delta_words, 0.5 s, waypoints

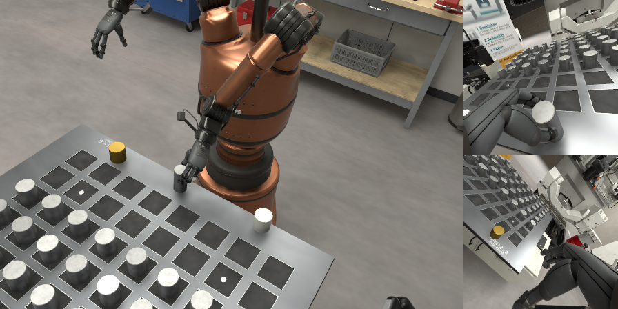R -323 644 1158, 1 100 0, -60 1 -80, 81, tips 13 -10 103, 18 89 104, 3 89 105, -11 90 102. L -79 848 827, -49 87 -4, -10 -1 100, 34, tips 13 -15 104, 20 -62 105, 5 -62 105, -9 -35 47. Camera 1808, 5 67 74, 100 -8 0

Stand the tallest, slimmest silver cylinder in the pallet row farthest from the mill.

R right 0 L left 53 up 37 near 4 cw 3 close 15t501486497i499507498m500505498r500500500
